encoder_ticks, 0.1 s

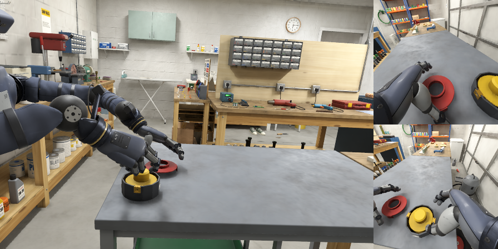R joints 56 77 -45 110 78 -54 61, 561 -326 108, 18 56 -81, 95 -31 0, 63, tips 15 8 125, 24 85 125, 7 86 125, -10 40 66, -21 39 60. L joints 84 10 -88 80 47 -52 91, 638 -135 35, 7 -50 -86, -99 3 -10, 96, tips 15 31 112, 21 -124 112, 4 -125 113, -13 -124 109, -29 -120 89. Torso joints 605. Camera 550 -947 371, 21 95 -24, 98 -20 6
2681,2928,1539,3297,2940,1430,2745,63,15,8,125,24,85,125,7,86,125,-10,40,66,-21,39,60,3003,2163,1041,2962,2578,1462,3082,96,15,31,112,21,-124,112,4,-125,113,-13,-124,109,-29,-120,89,605

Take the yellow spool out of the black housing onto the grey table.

2672,2893,1526,3314,2877,1432,2798,62,15,8,124,24,86,125,7,86,125,-10,40,66,-21,39,60,3040,2188,1057,2989,2623,1437,3061,96,15,31,112,21,-124,112,4,-124,114,-12,-124,110,-29,-121,89,604
